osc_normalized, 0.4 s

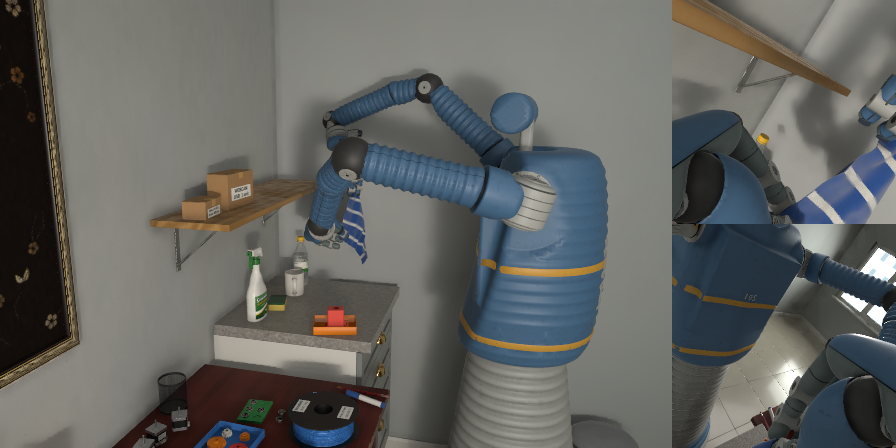R 623 -311 1322, -7 10 -99, -56 82 12, 0, tips 27 67 195, 38 89 200, 7 85 198, -22 84 193. L 647 -223 1165, -41 -79 -46, -89 46 -1, 0, tips 25 -63 198, 38 -84 201, 7 -80 198, -22 -81 194. Camera 128 1709 1637, 26 -94 -21, -96 -27 0

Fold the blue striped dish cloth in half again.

[0.006, 0.012, -0.062, -0.010, 0.010, -0.078, 1.00, 0.000, 0.000, 0.000, 0.000, 0.000, 0.000, 0.000, 0.000, 0.000, 0.000, 0.000, 0.000, 0.000, 0.190, 0.080, 0.177, -0.116, 0.098, 0.99, 0.000, 0.000, 0.000, 0.000, 0.000, 0.000, 0.000, 0.000, 0.000, 0.000, 0.000, 0.000]
